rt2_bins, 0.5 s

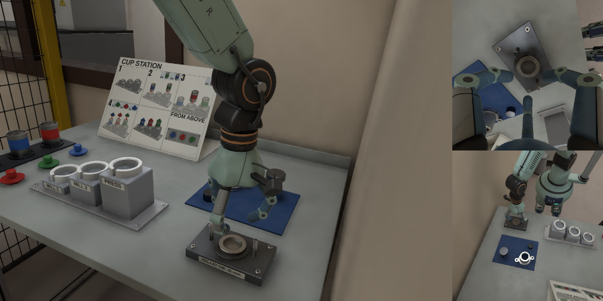R 371 -255 927, 0 0 -100, -44 90 0, 52, tips 0 -34 135, 30 16 135, -29 17 135. Camera -54 -390 1259, 86 32 -40, 36 -93 5

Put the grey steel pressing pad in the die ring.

0 133 132 136 128 128 128 163 128 128 128 128 128 128 128 128 128
